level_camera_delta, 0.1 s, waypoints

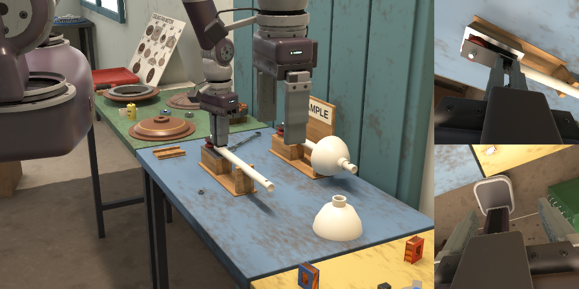R 83 235 712, 0 100 0, 27 0 -96, 94. L -3 455 1266, 0 100 0, 64 0 -77, 13. Camera 1368, -1 35 94, 100 2 0

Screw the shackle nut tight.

R500500500500500500500 L500500500500523500497
